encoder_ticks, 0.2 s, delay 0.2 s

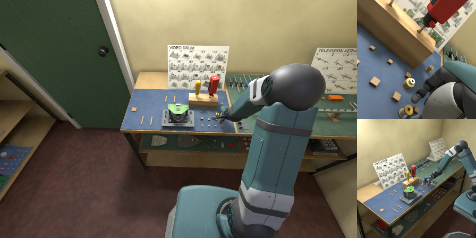R joints -1 32 123 -13 0, 577 22 30, 3 0 -100, 100 1 3, 13, tips 15 27 124, 15 66 125, 6 43 75. Torso joints 571. Base. Head 10 53. Camera 13 186 729, 59 11 -80, 18 -98 0
2040,2409,3444,1897,2049,13,15,27,124,15,66,125,6,43,75,571,0,0,2048,2163,2650

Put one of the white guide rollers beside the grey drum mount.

2039,2418,3443,1889,2050,11,15,30,124,15,64,125,6,43,75,571,0,0,2048,2161,2649
